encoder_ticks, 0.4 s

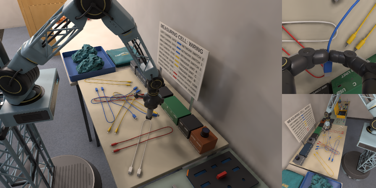R joints 15 44 12 110 -4 26 -66, 674 -27 85, 0 12 -99, 45 89 11, 0, tips 0 -12 158, 30 95 177, 0 8 160, -30 105 172. Torso joints 605. Base. Camera 413 -843 909, 19 76 -62, 97 -23 1
2223,2553,2190,3305,1997,2349,1302,0,0,-12,158,30,95,177,0,8,160,-30,105,172,605,0,0,2048

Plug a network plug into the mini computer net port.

2371,2640,2298,3157,1889,2510,978,0,0,-6,154,30,94,177,0,-3,154,-30,108,170,605,0,0,2048
